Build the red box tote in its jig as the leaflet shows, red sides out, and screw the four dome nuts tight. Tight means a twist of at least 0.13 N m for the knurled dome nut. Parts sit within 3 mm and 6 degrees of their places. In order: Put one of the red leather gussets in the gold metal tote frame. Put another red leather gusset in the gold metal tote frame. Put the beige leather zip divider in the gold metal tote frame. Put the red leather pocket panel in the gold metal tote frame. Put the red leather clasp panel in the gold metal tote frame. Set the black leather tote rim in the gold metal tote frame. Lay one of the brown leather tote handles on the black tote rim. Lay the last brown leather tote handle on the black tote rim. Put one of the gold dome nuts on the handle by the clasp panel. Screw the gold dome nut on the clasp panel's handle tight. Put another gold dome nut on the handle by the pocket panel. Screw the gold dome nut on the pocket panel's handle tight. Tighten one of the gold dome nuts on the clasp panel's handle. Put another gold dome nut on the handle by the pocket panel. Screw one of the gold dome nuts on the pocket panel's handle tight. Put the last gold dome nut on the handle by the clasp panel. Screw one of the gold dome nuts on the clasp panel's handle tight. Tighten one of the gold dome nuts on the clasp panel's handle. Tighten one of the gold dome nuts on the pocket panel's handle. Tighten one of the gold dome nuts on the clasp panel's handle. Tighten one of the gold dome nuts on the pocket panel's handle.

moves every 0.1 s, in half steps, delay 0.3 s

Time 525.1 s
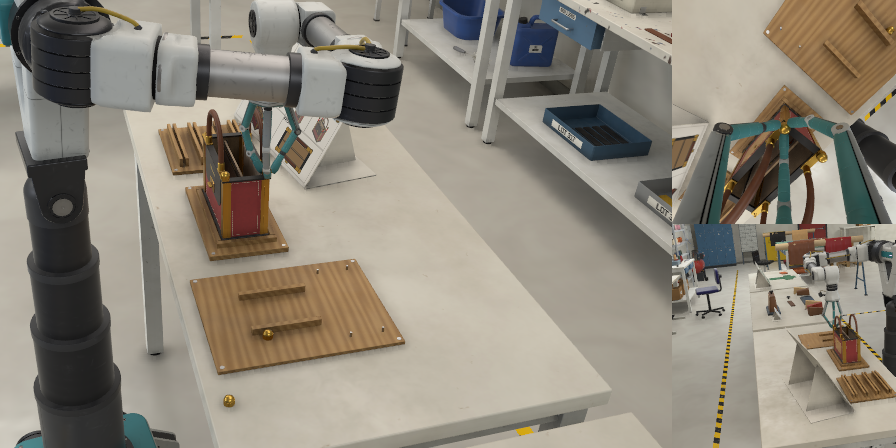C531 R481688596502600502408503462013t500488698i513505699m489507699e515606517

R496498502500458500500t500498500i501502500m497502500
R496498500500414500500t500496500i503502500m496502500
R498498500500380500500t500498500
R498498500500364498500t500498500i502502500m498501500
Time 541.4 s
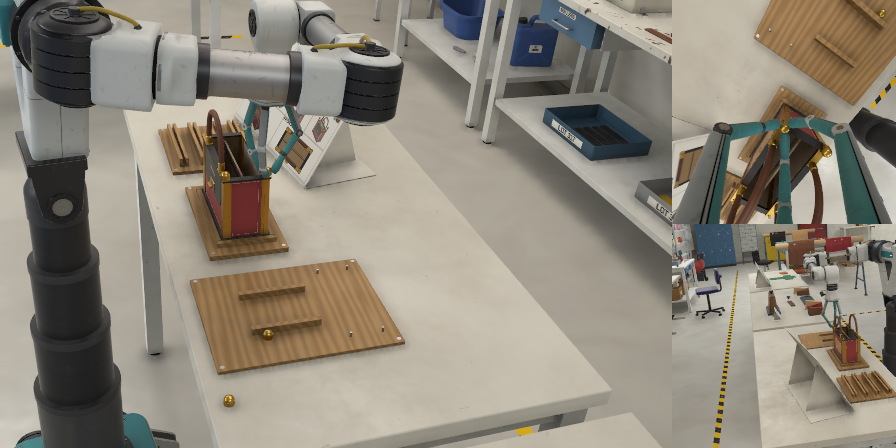C531 R481687596503600502404503471015t500487699i513506699m489508699e515606518

R498498500498394500500t500497500i502502500m498501500
R498498500498370500500
R498498500500360500500t500498501i502502500m498500501e500488498
R498498502500358500500t500498501m497500501
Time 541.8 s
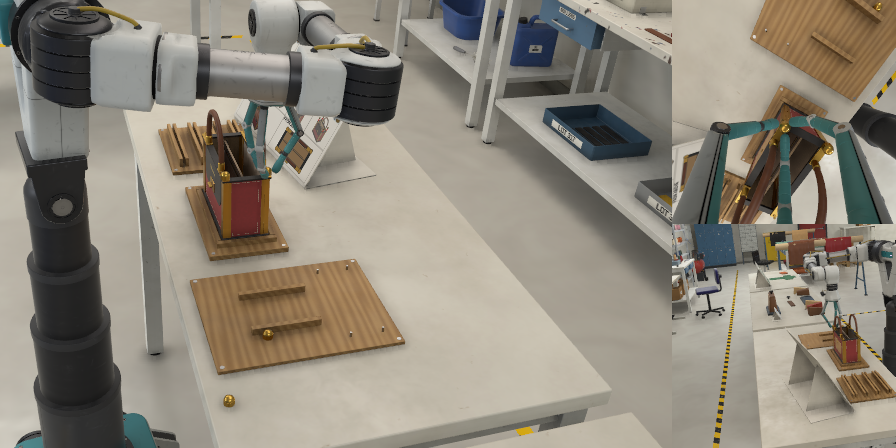C531 R481687596502600502406503467020t500484698i515507699m486510699e515606518

R498498502500382498500t500503501i495499500m502497501
R498498502500424498500i496498500m504497500
Rt500505500i496498500
R498498500500490500500t500502499
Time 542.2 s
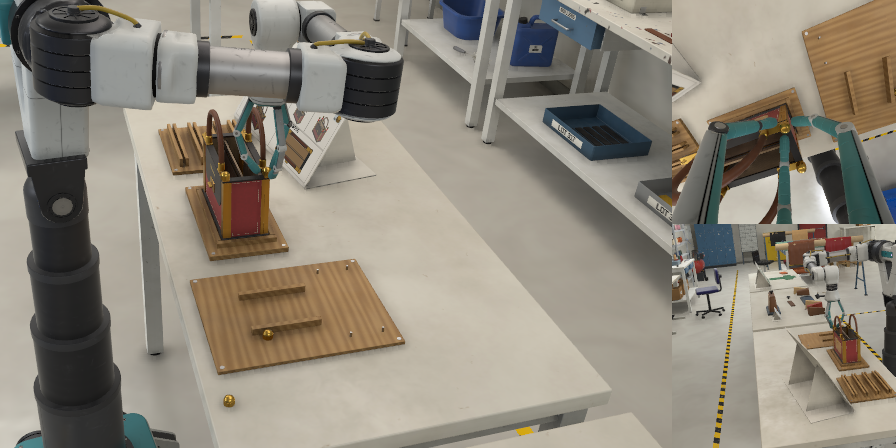C531 R482687598500600503453502412025t500481699i518509699m484510699e515604518

Rt500505498i493496498m507496498
Rt500509497i488493496m512493496
Rt500511497i485491494m516491494
Rt500508498i488494495m513494495
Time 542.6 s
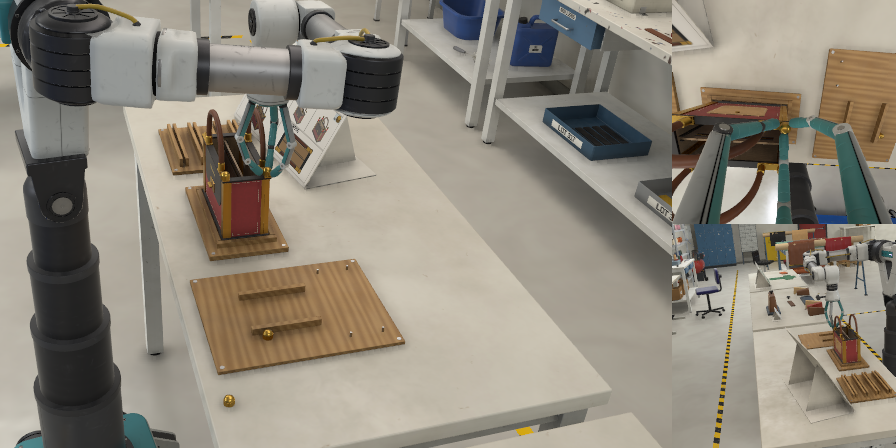C531 R482687599500600503485503401017t500486699i514508699m487507700e515604518

hold
hold
R496498500500544500500t500505498i490496496m511495496
R496498500500588500500
R496498500500622500500
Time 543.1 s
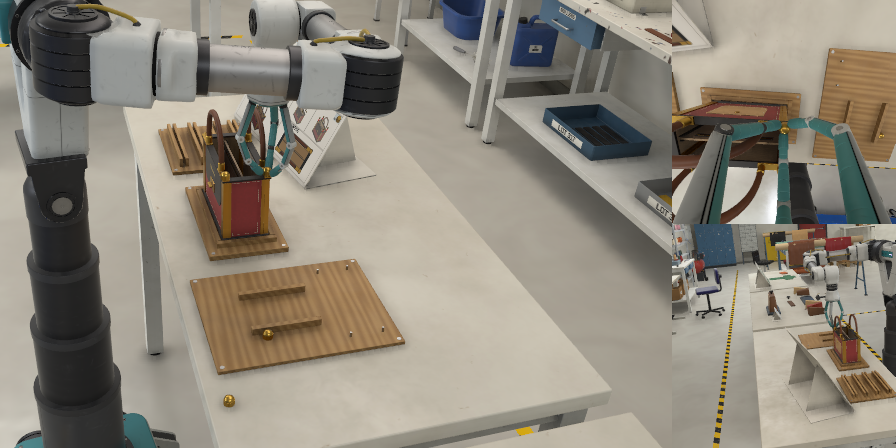C531 R482687599500600503484503401012t500489698i512506699m488506699e515604518

R496498502500634500500m510495496
R496498502500638500500e502506494
R496498500500632500500i491497497m508495497
R496498500500598500500t500502499i496499499m502498499
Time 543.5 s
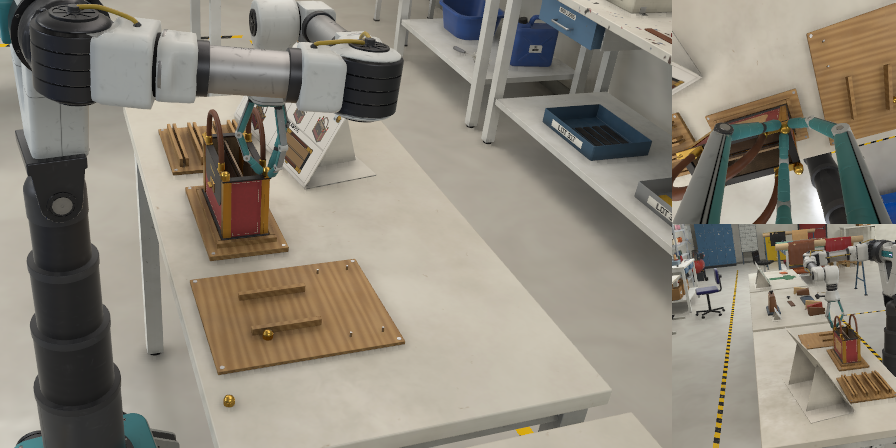C531 R482687597501600503442503418013t500488698i512506699m489506699e515605518

R496498500500556500500t500499500i500501500m499500500
Rt500499500i501501500m498501500
R496498502500500500500t500498500i501502500m498501500
R496498502500458500500t500498500i501502500m497501500
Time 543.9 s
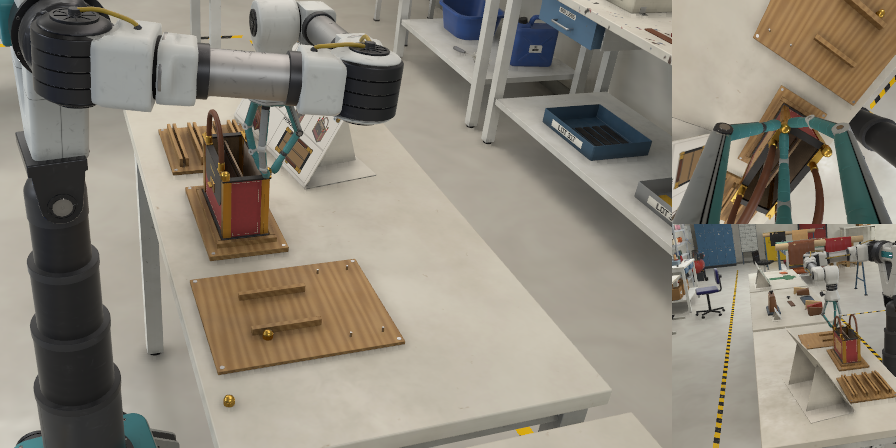C531 R481687596502600502404503472014t500488698i513506699m489507699e515606518

R496498502500414500500t500496500i503503500m496502500
R498498500500380498500
R498498500500364498500t500497500i502501500m497502500
R498498500500360498500t500498501i500501500
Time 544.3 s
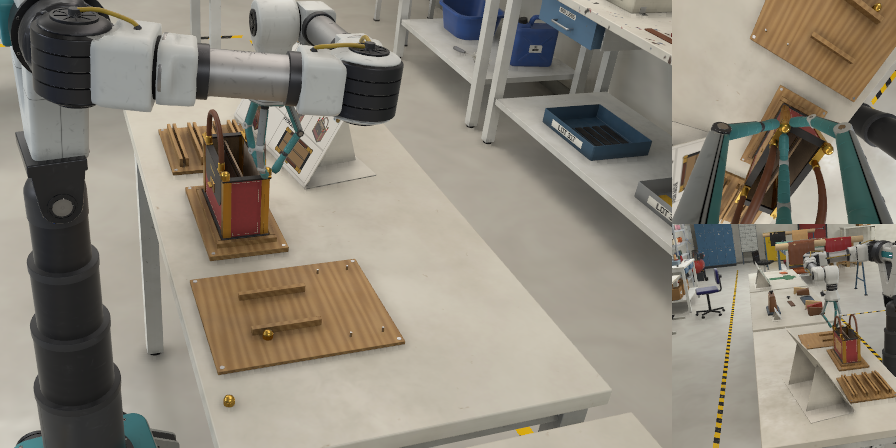C531 R481687596502600502406502466019t500485698i515508699m486508699e515606518

R496498500500366500500t500500501i498500500m502499500e500488498
R496498502500402500500t500503501i496498500m504498500
Rt500504500i496498500
Rt500505500i496498500m504498500
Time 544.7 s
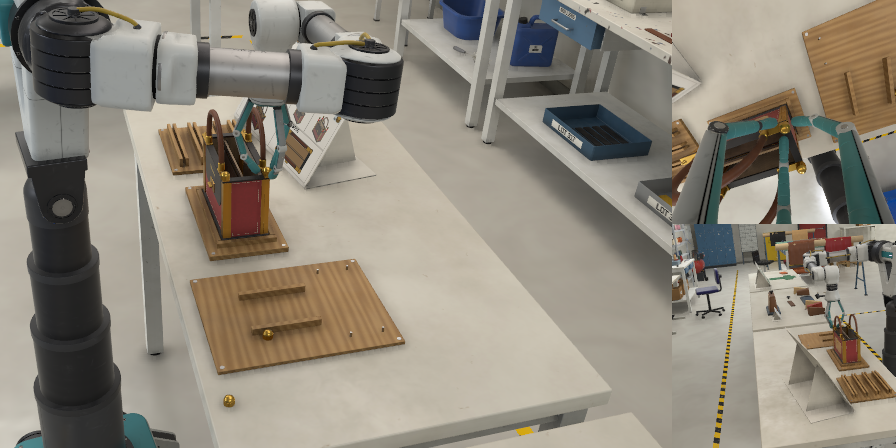C531 R482687598501600503453503412026t500481699i517510699m483510699e515605518

R498498500t500501500i499499500m501499500
Rt500504498i494496498m506497498
Rt500508497i489493496m511494496
Rt500511496i485492494m514492494
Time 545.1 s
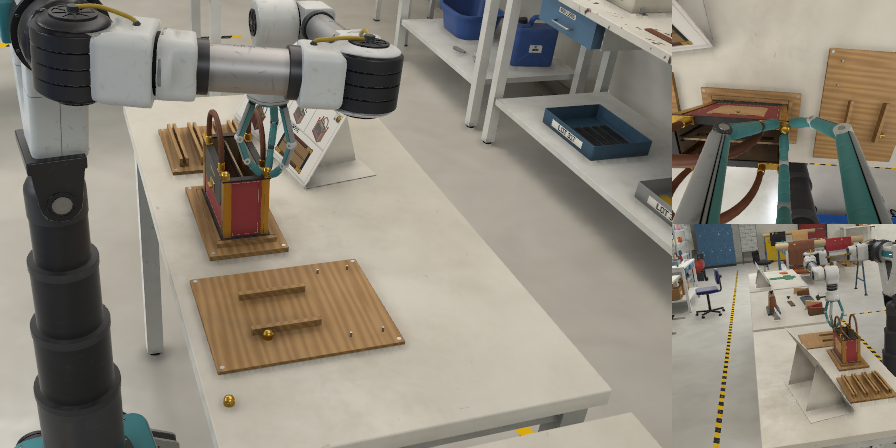C531 R482687599500600503484503401017t500486699i514508700m487507699e515603518

Rt500507497i488493495m511494495
hold
Rt500507498i488493495m511494496
R498498500500524500500i487493495
R498498502500566500500t500508498m512494496
R498498502500604500500m512493495
R496498502500628500500t500509497
R496498502500636500500i486493495m512491495
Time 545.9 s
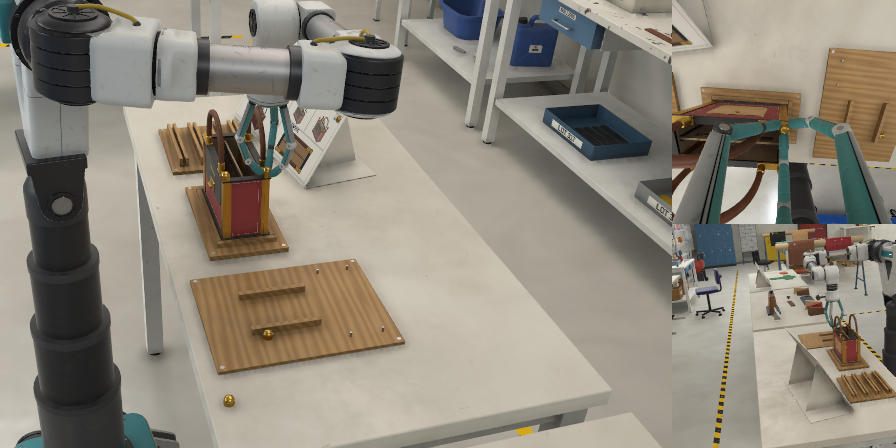C531 R482687599500600503482503402013t500488698i512507699m489506698e515604518

R496498500500640500500
R496496500500616500500t500504499i493496498m506496498e500504496
R496496500500576500500t500501500i499500500m500501500
Rt500499500i501500500m499502500
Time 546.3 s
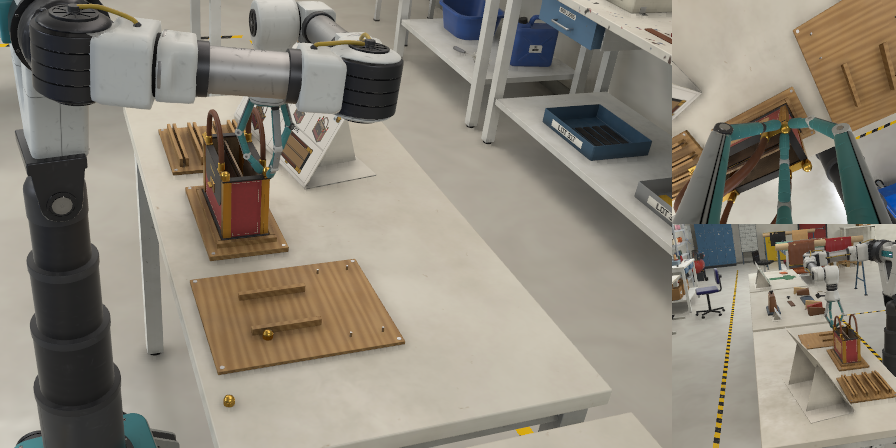C531 R482687597501600503428503431013t500488698i512507699m489507698e515605518

R496498502500514500500t500499500i501501500m498501500
R496498500500482500500t500498500i501502500m498501500
R496498500500436500500t500498499i502502499m497501500
R496498500500394500500t500497499
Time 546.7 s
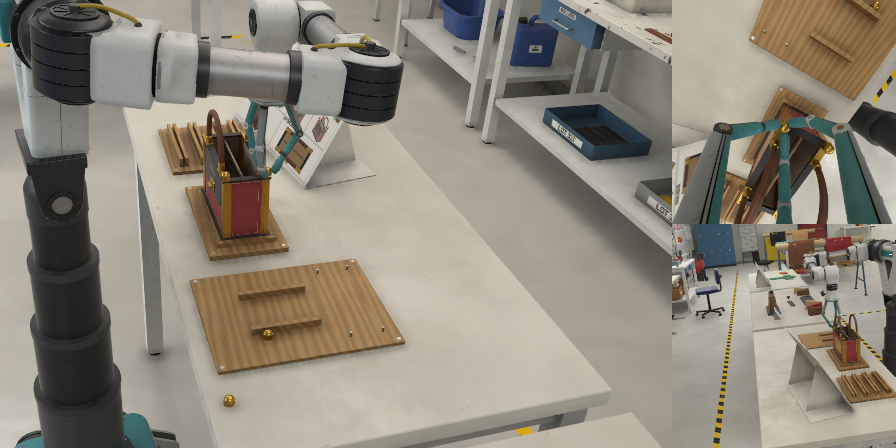C531 R481687596502600502403503475016t500487699i514507699m489508699e515606517

R498498500500370498500t500497500i502501500m498501500
R498498502500362498500t500497501m498501501
R498500502500358498500t500497501i501501501m497501501
R496500502500382500500t500502501i496498501m503498501
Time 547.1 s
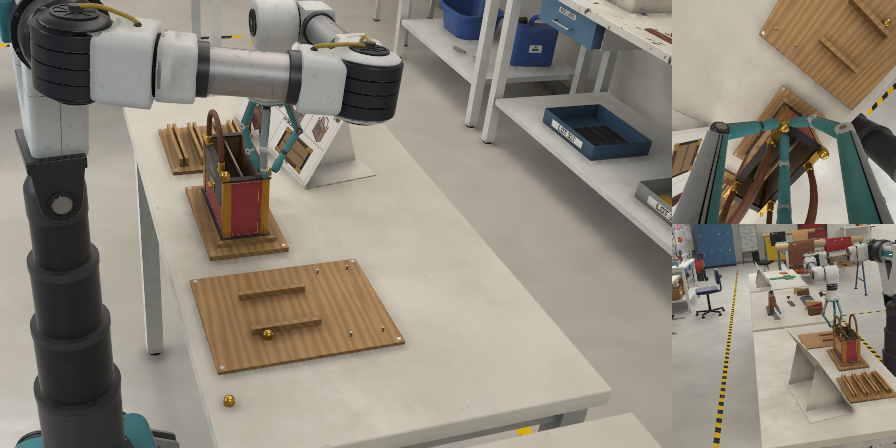C531 R481687596502600502412503452021t500484698i516509699m486509699e515605517

R496498500500424500500i496498500
Rt500504501i495498500m504497500
R498498500t500501500i499500500m501499500
Rt500504499i493496498m506496498
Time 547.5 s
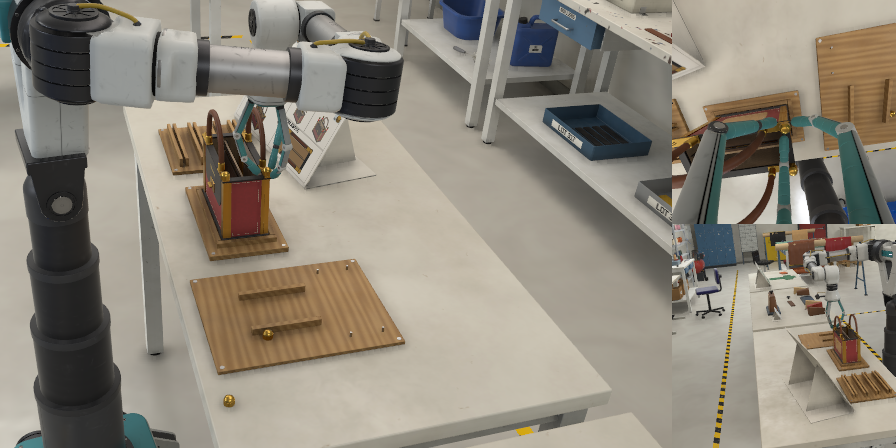C531 R482687598500600503469503405025t500481699i517509700m484510700e515604518

Rt500508497i488493496m511494496
Rt500511495i484491493m516491493
Rt500509496
Rt500508497m516493494
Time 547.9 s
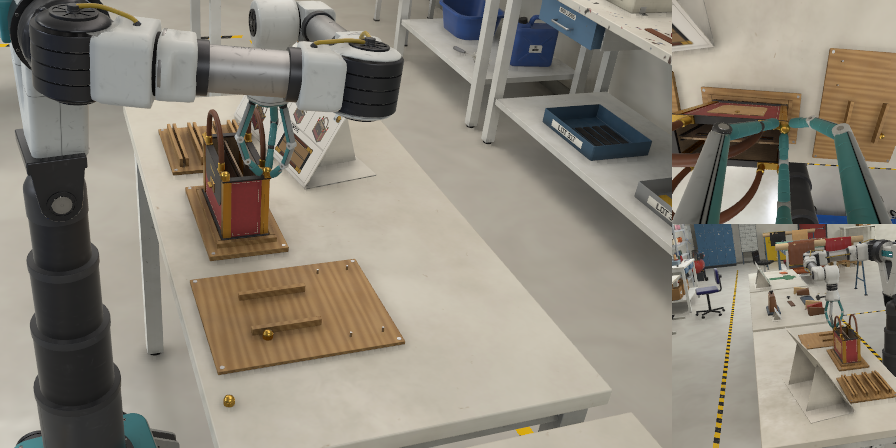C531 R482687599500600503484503401017t500485699i513507700m487507700e515604518

hold
R496496502500508500500
R496496502500544500500e500496500
R496496502500586500500
R496496502500618500500
R498496502500634500500i483494494
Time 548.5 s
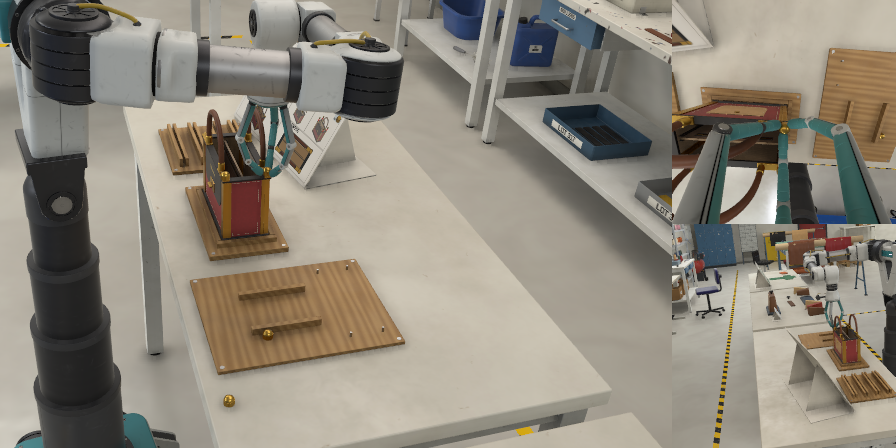C531 R482688599500600503483503401012t500488698i511506699m488505699e515604518

R498498500500638500500
R496498500500632500500t500505499i486497496m510493496
R496498500500596500500t500502500i495499499m503498499
R496498500500556500500t500499500i501500500m500501500
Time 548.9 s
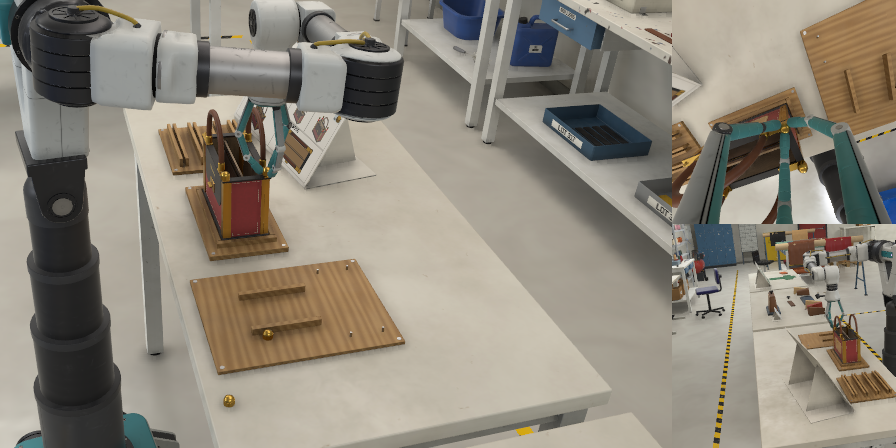C531 R482687597501600503435503424012t500488698i513504699m490507699e515605518

Rm499501500
R496498502498500500500t500498500i501501500m498501500
R496498502498458500500t500498500i502502500m498501500
R498498502500414500500t500497500i503503500m497502500e502488496
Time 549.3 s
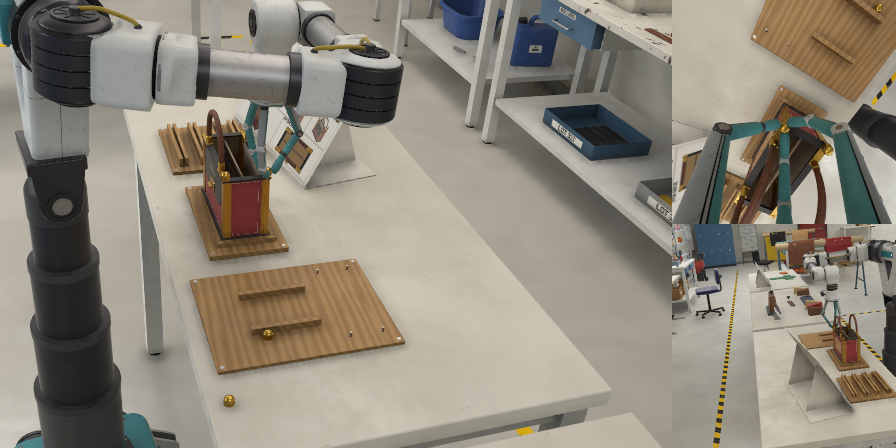C531 R481687596502600502403503474014t500487698i514505699m490507699e515606517

R498498502500380500500
R498498500500364498500t500498500i501502500m496502500
R496498500500360498500t500498501i500502500m497501500
R496498500500366500500t500500501i496501500m502498500
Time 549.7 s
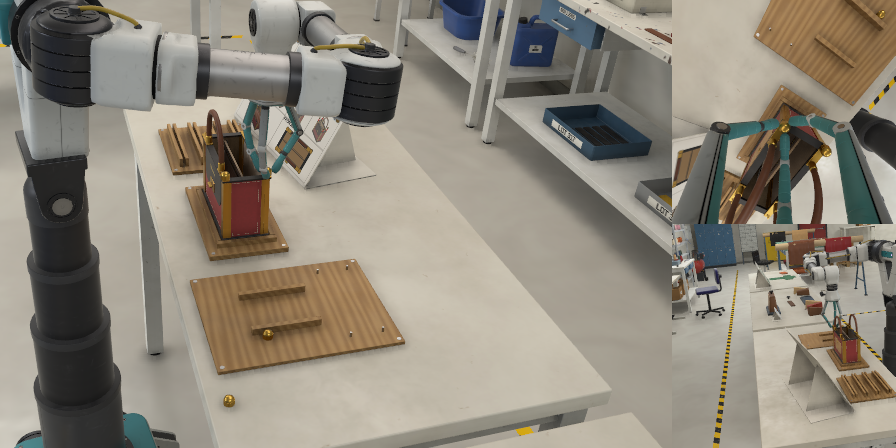C531 R481687596502600502409502459020t500484698i517506699m487509699e515606518

R498498500500402500500t500502501i495499500m503497500
Rt500504500
Rt500504500i496498500m503497500
Rt500502499i497498499m503498499
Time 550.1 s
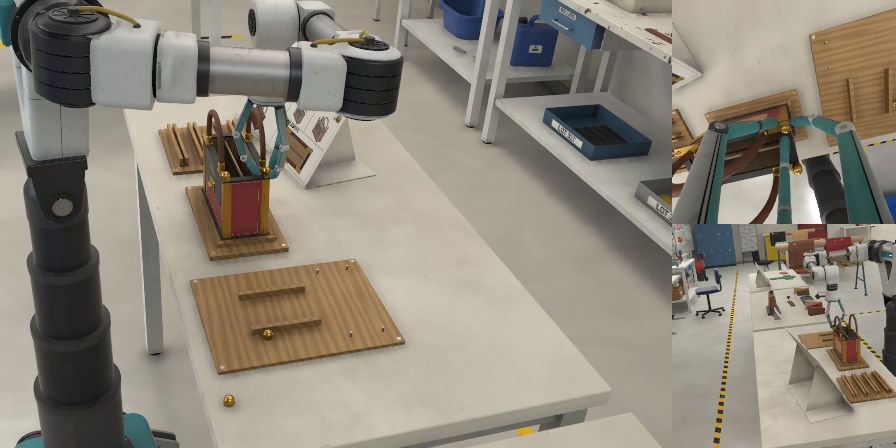C531 R482687598501600503462503408025t500482699i517509699m484510699e515604518

Rt500505498i492495497m508495497
R496498502500502500500t500507498i489493496m510494496
Rt500506498m510494496
Ri489494496
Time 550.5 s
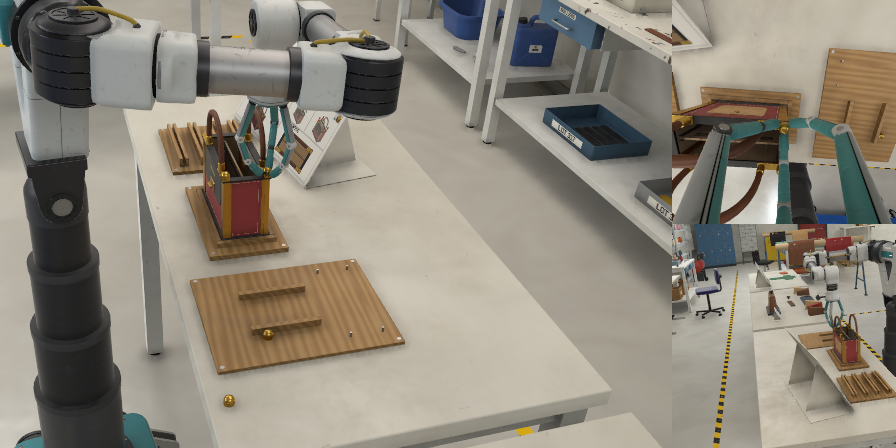C531 R482687599500600503484503401015t500487698i512507699m488507699e515604518

Rt500506498m510494496
Ri489493495
R498498502500524500500m511494496
R498498502500564500500i488492495
R498498502500604500500t500508497i487491494m512493495
R498498502500628500500i486492494m512492495e500504496
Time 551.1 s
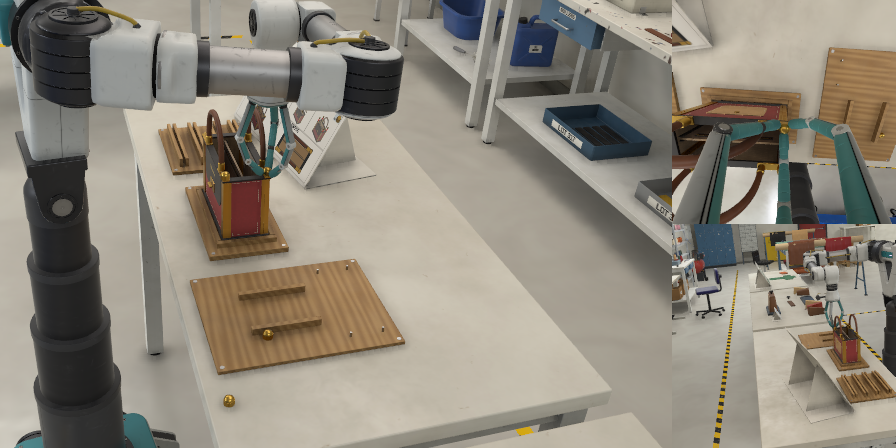C531 R482688599500600503484503401013t500488698i512507699m489506699e515604518

R498498502500636500500i485493494m512491495
R496498502500638500500t500508497i484495494m512489494
R496498502500616500500t500504499i492497498m506494498
R496496502500576500500t500500501i500499500m499500500
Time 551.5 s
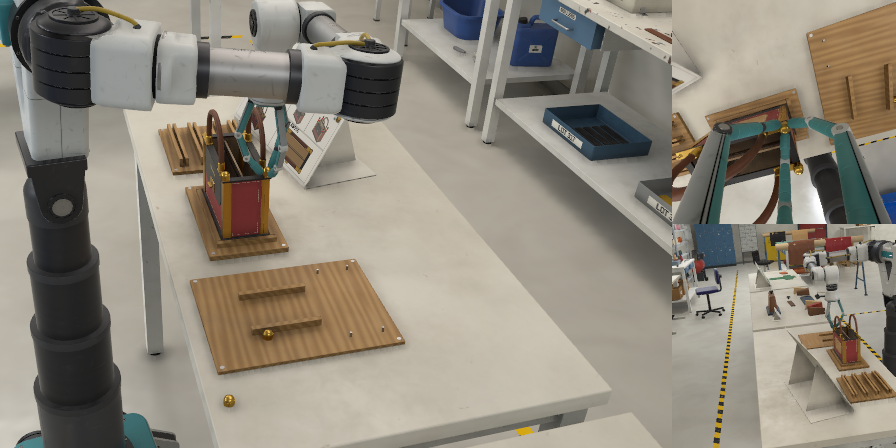C531 R482688597501600503442503418013t500488698i512505699m490508699e515605518

Rt500499500i501500500m499501500
R496498502500514500500t500499500m498501500
R496498500500482500500t500498499i501501499m498501500
R496498500500436498500t500497499i501502499m497501500
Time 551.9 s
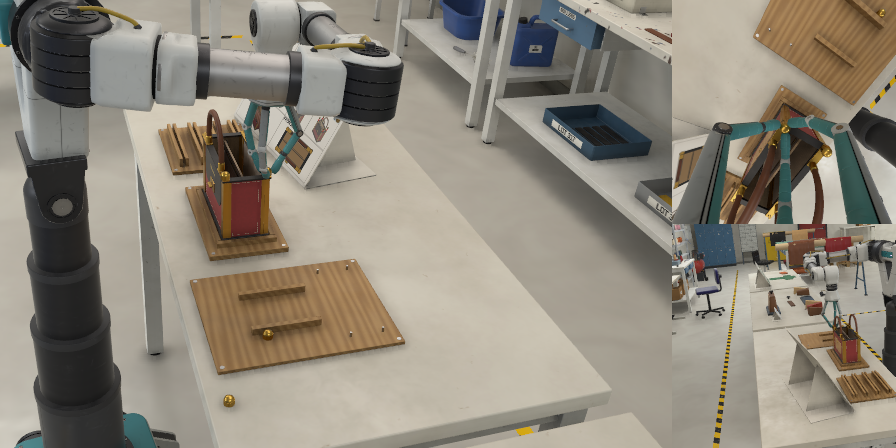C531 R481688596502600502404503472014t500487698i513505699m490508699e515606518

R496498500500394498500t500497500i502502500m497501500
R496500500500370498500i502502500
R496500500500360500500t500498501i501502500m497500500
R498500500500358500500t500498501i501502500e502488494
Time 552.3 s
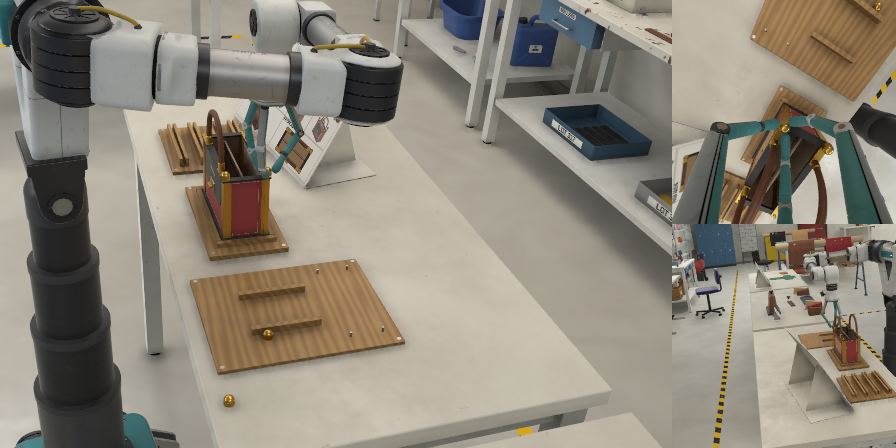C531 R481687596502600502406503467019t500485698i515506699m488510699e515606517

R498500500500382500500t500502501i496500501m502497501
R498498502500424498500i497499501m502498501
Rt500504500i496498500m503498500
R498498502500490500500t500501500i499499500
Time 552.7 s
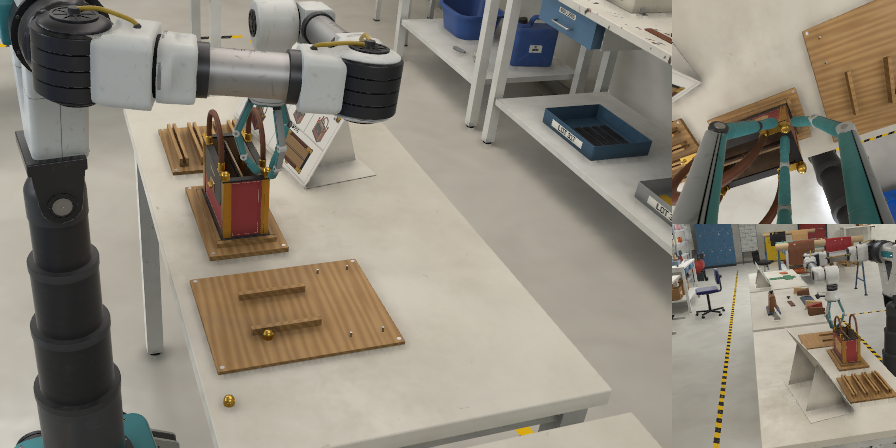C531 R482688598500600503453503412025t500482699i517509699m484510699e515605518

Rt500504499i494496498m507496498
R498498500500502500500t500508497i488493496m512493496
Rt500511496i484491494m515491494
Rm515492494
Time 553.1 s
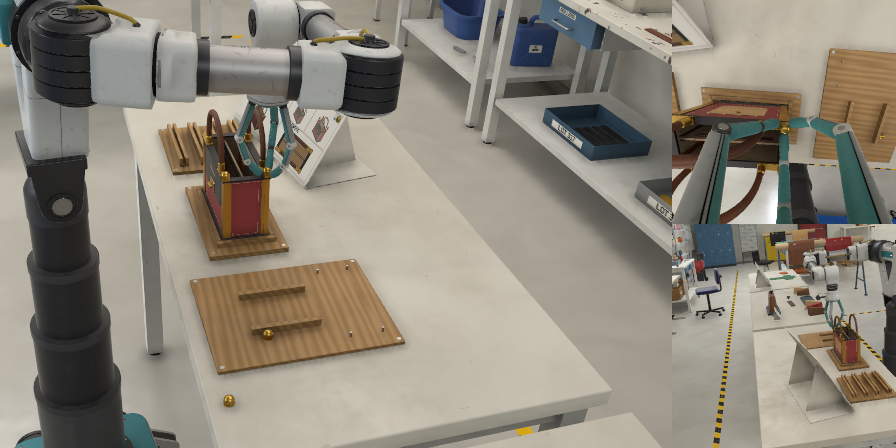C531 R482688599500600503485503401018t500485699i514508699m487508699e515603518

hold
hold
R496498502500544500500t500504499i491496496m510495496
R496498502500586500500
R496498500500622500500i490496496
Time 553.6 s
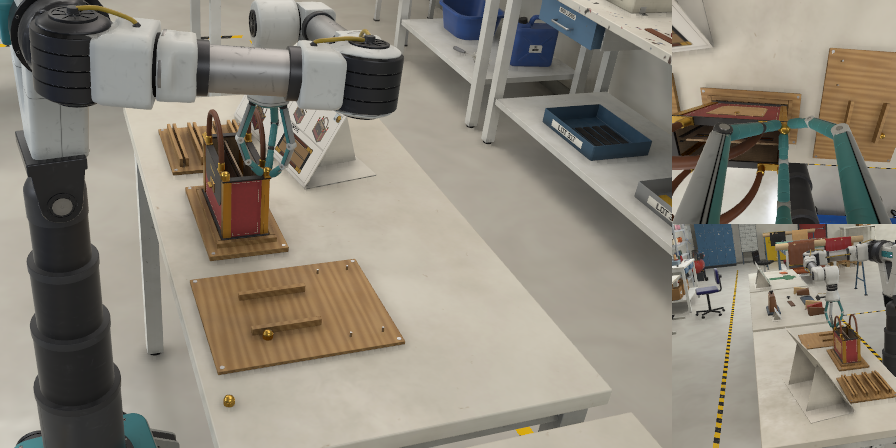C531 R482688599500600503484503401012t500489698i512506699m488506699e515604518

R498496500500634500500
R498496500500638500500
R496498502500632500500i491497497m507496497e500506496
R496498502500598500500t500501499i497499499m502499499
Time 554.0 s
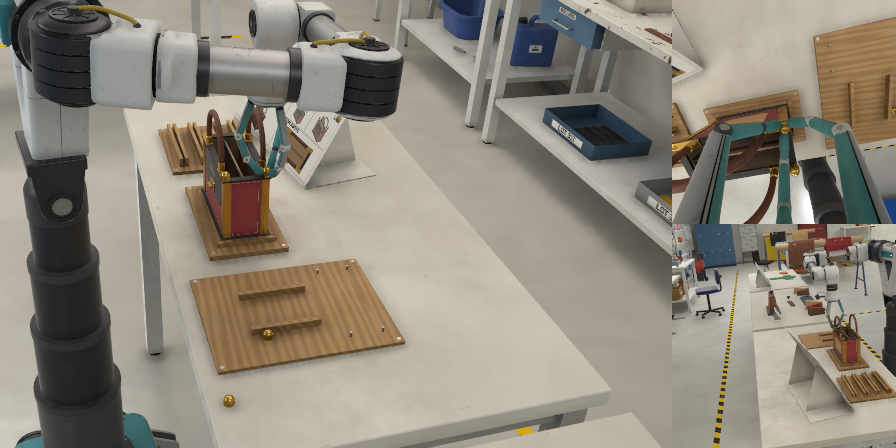C531 R482688598501600503450503413013t500488698i513506699m489507698e515605518

R496498502500556500500t500499500i501500500m499500500
Rt500499500i501501500m499501500
R496498502500500500500t500498500i501502500m498501500
R496498500500458500500t500498500i501502500m497501500
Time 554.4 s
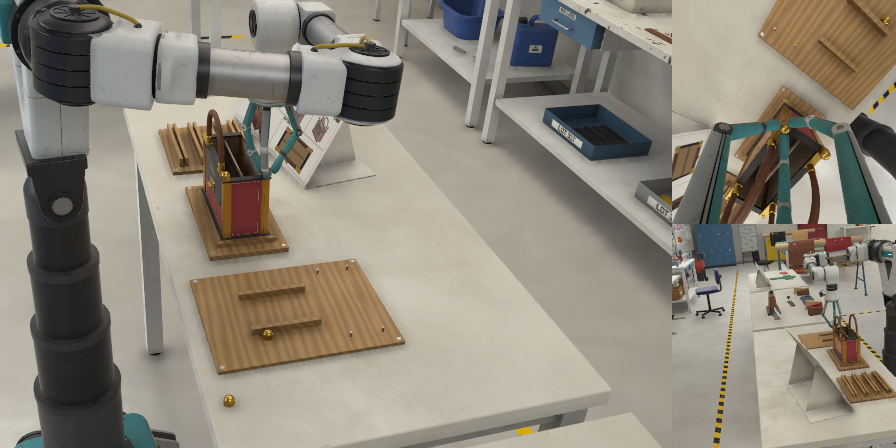C531 R481688596502600502405503467013t500488698i513505699m489507698e515606518

R496498500500414500500t500497500i502503500m497502500
R498498500500380500500
R498498500500364498500t500497500m498501500
R498498500500360498500t500497501i500501500m498501501
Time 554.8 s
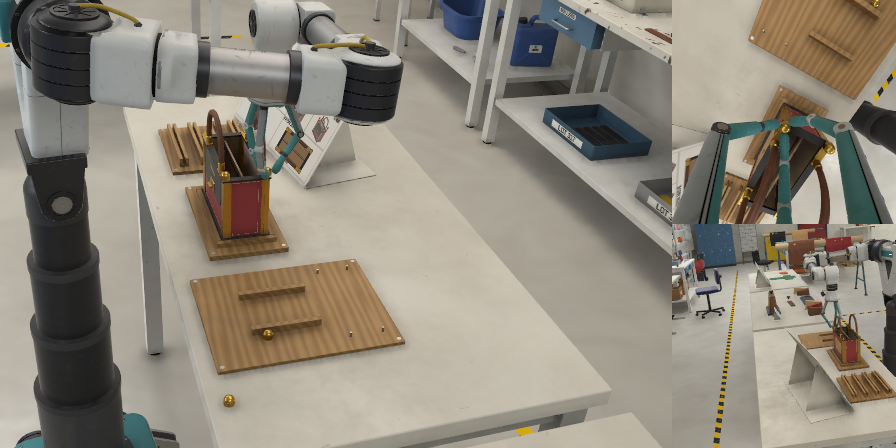C531 R481688596502600502404503472018t500486698i516507699m487508699e515606518

R496498500500366498500t500500501i498500500m500499501
R496498502500402500500t500502501i496499500m502498501
Rt500504500m504497500
Rt500504500i496498500m504497500
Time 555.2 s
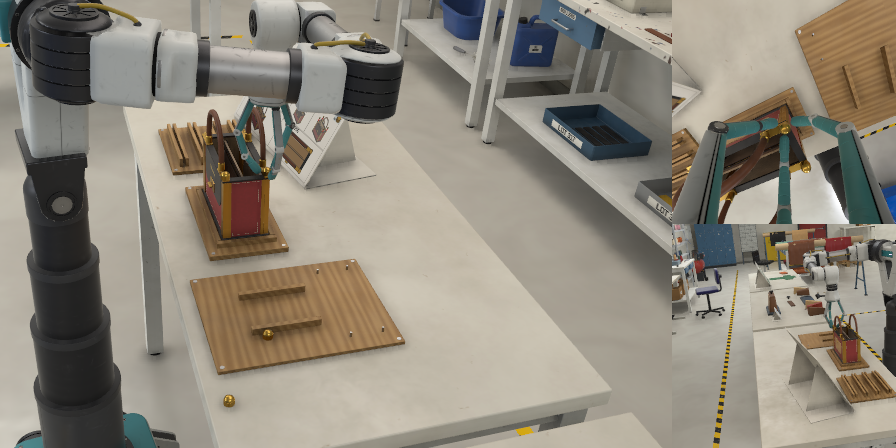C531 R482688598501600503445503417024t500482698i517509699m484510699e515605518

Rt500501500i499500500m501499500
Rt500503499i495497498m506497498
Rt500507497i489494496m511494495
Rt500510496i485491494m515491493
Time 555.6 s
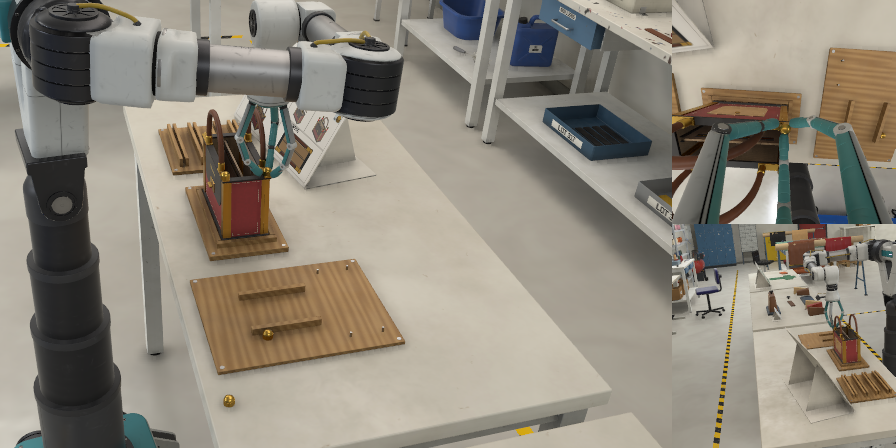C531 R482688599500600503484503401018t500485699i514508699m487507700e515604518

Rm515492494
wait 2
R498498500500544500500
R498498500500588500500e500500498
R498498500500624500500
R496498502500636500500
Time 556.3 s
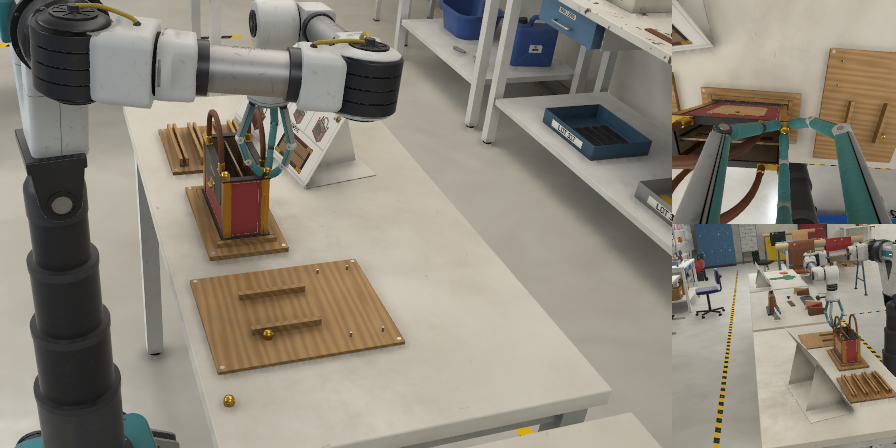C531 R482688599500600503484503401013t500489698i512507699m489507699e515604518

R496496502500638500500i485496495m512489495
R496496502500632500500t500506498i488497496m509492496
R496498500500596500500t500502500i496499499m503498499
R496498500500556500500t500499500i500501500m500501500
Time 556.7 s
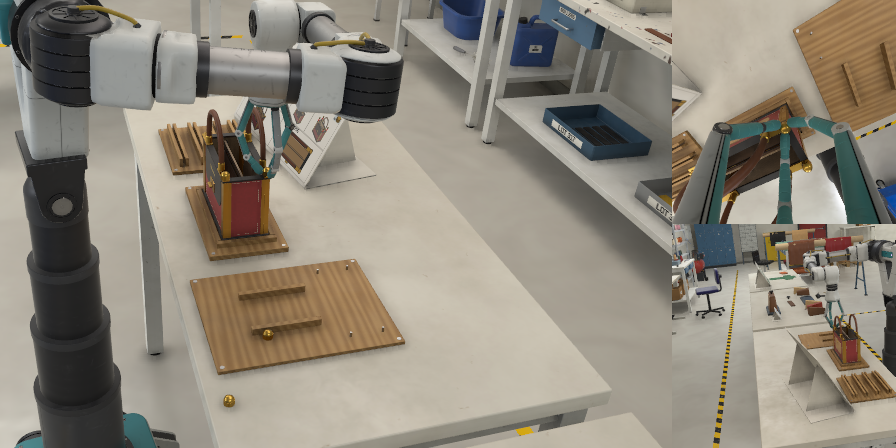C531 R482688597501600503428503431013t500488698i513504699m490508699e515605518

Rt500499500i500501500m499502500
R496498500498500500500t500498500i501502500m498501500
R496498500498458500500t500498500i501502500m497501500
R496498502500414500500t500497500i502502500m497501500
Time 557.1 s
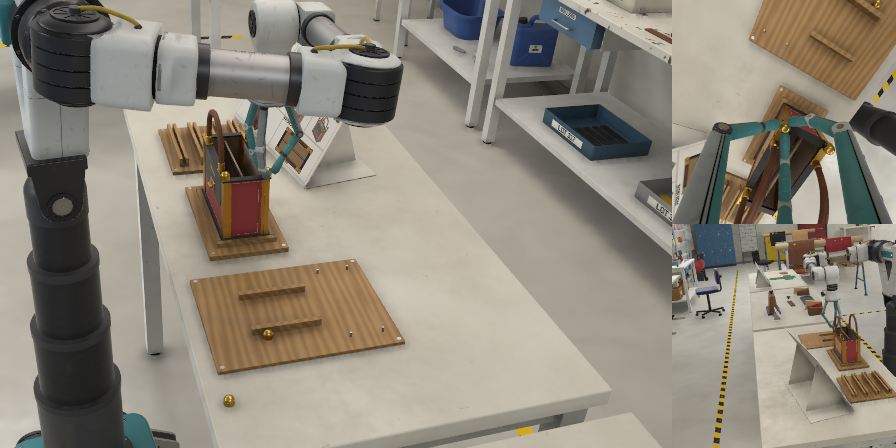C531 R481688596503600502403503476015t500487698i515504699m489508699e515606517

R498498502500380500500m498501500e502488496
R498498500500364500500t500498500i501502500m497501500
R498498500500360498500t500498500i501502500
R496498500500366500500t500500501i497501500m501498500
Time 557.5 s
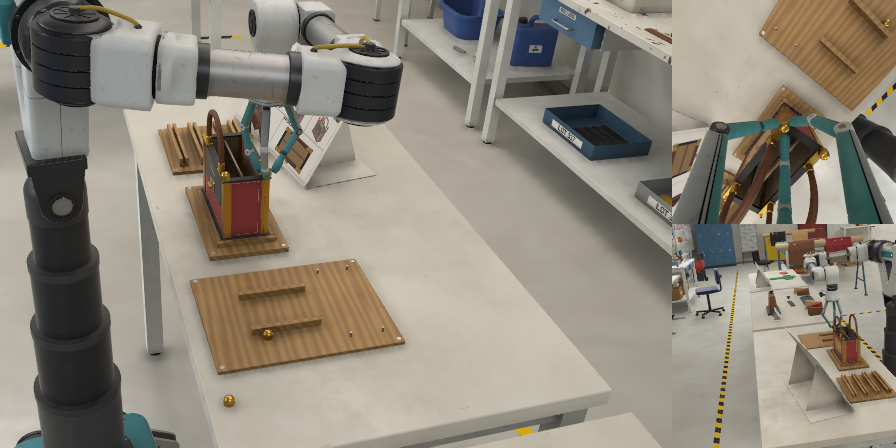C531 R481688596502600502412503452021t500484698i516507699m486509699e515606518

R496498502500402500500t500502501i496499500
hold
Rt500504501i497498501m503498501
R498498500t500504500i501500500
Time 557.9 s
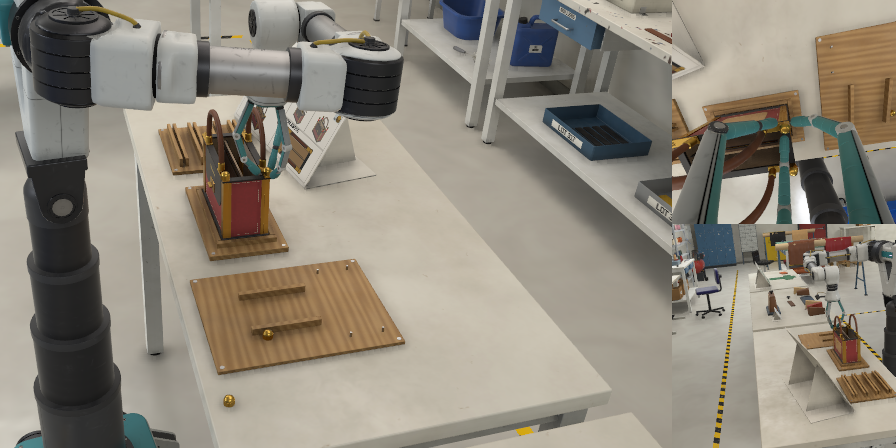C531 R482688598500600503469503405023t500482699i516509699m485509699e515604518

Rt500502499i496498499m502498499
Rt500505497i491495496m507496496
Rt500507497i487493495m511494495
Rt500505498i490495496m508496497
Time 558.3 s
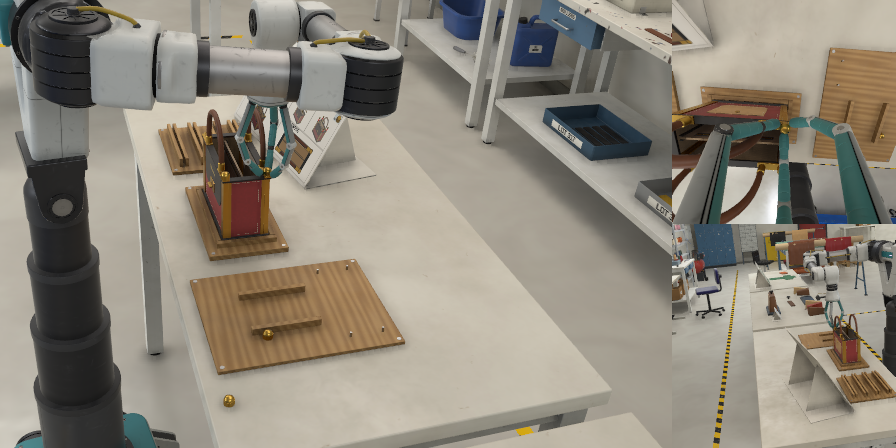C531 R482688599499600503484503401016t500487700i514508700m488507700e515604518

Rm508496497
hold
R496498502500524500500
R496498502500566500500
R498498502500604500500
R498498500500628500500e500502494
R498498502500636500500
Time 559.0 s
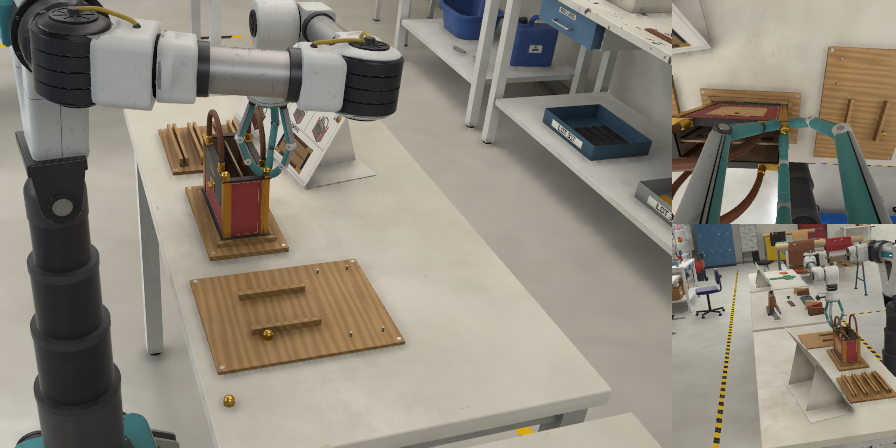C531 R482688599500600503478503402013t500488698i513506699m489506698e515604518

R496496502500640500500t500506498i488496496m509494496
R496498502500616500500t500503499i494498498m505497498
R496498502500576500500t500499500i499500500m499500500
Ri501500500m499501500
